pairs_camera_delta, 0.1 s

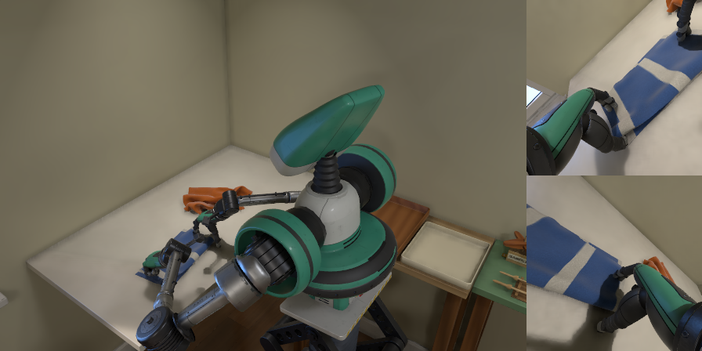R -202 227 1678, -1 85 52, -80 -32 51, 93, tips 15 -6 124, 24 101 126, 6 102 125, -10 40 66, -21 39 59. L -326 329 1504, -6 83 56, 75 41 -52, 60, tips 15 -10 125, 23 -84 126, 7 -85 125, -10 -40 66, -21 -39 60. Base. Camera 1072, 0 -86 -51

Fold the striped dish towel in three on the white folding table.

R: position x=-1 y=+1 z=+1 rotation rx=-0.4 ry=+0.3 rz=-0.4 grip=-1 thumb thumb_x=+0 thumb_y=+0 thumb_z=+0 index index_x=+0 index_y=+0 index_z=+0 middle middle_x=+0 middle_y=-1 middle_z=+0 ring ring_x=+0 ring_y=+0 ring_z=+0 little little_x=+0 little_y=+0 little_z=+0 | L: position x=+0 y=+1 z=+1 rotation rx=+0.1 ry=-0.1 rz=+0.1 grip=+1 thumb thumb_x=+1 thumb_y=+0 thumb_z=+0 index index_x=+0 index_y=+0 index_z=+0 middle middle_x=+0 middle_y=+0 middle_z=+0 ring ring_x=+0 ring_y=+0 ring_z=+0 little little_x=+0 little_y=+0 little_z=+0 | base forward=+0 left=+0 turn_left=+0.0
